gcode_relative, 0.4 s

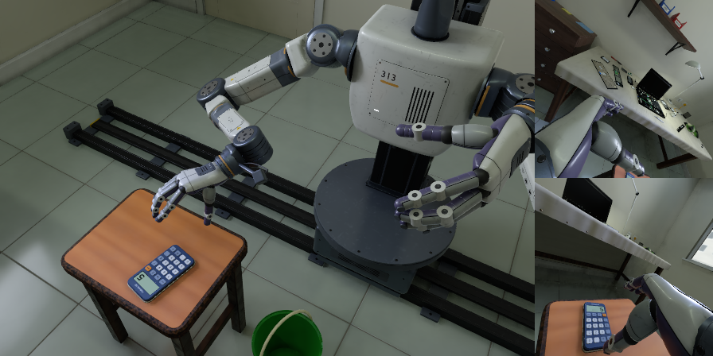R 569 -318 592, 52 -13 -84, 66 -57 50, 96, tips 15 -12 123, 21 103 125, 4 107 125, -13 107 121, -28 105 102. L 603 111 995, 31 -91 -29, -93 -36 12, 96, tips 15 12 123, 21 -106 124, 4 -106 125, -13 -107 122, -28 -104 102. Camera 1008 166 1362, -60 -36 -72, -52 86 0

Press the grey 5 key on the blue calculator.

M2
